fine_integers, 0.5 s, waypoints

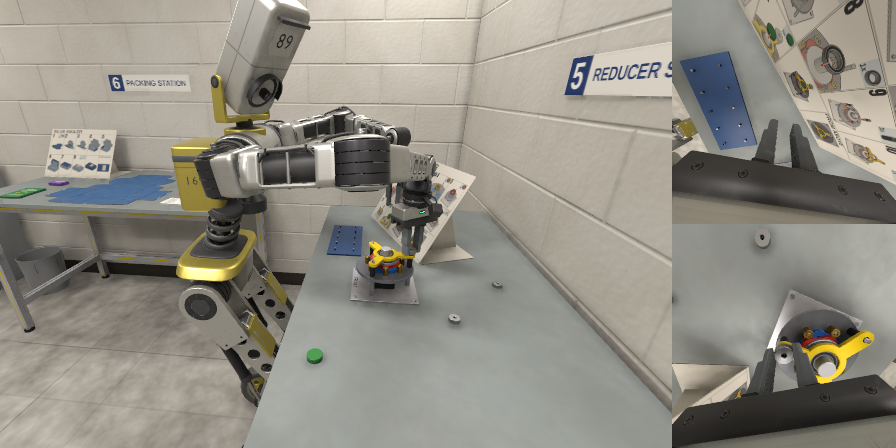R 466 -113 116, 0 0 -100, -87 -49 0, 25. L 460 161 148, 0 0 -100, 88 -48 0, 18. Base. Camera 275 -854 485, 0 93 -38, 100 0 1
46594,-11319,11631,-27133,15811,-3,2459,46041,16070,14780,-26981,-16030,-24,1845,0,0,0

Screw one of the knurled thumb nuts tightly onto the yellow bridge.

46601,-11308,11638,-19292,24778,-7,3959,46051,16071,14784,-26982,-16030,-26,1845,14,-6,-3
